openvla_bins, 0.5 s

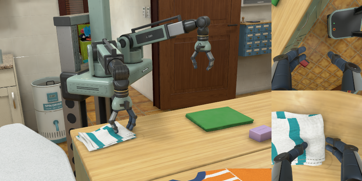R -54 161 1285, 3 95 30, 83 -19 53, 48, tips 0 -33 145, 12 32 146, -12 32 146. L 371 -132 1676, 4 95 30, -83 -13 54, 58, tips 0 38 146, 12 -37 147, -12 -37 147. Camera 1404, -4 -95 -30

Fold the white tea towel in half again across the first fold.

124 129 125 128 128 128 70 128 133 128 128 123 128 128 123 128 128 128 128 128 128 128 119 128 128 128 128 128 128 128 128 128
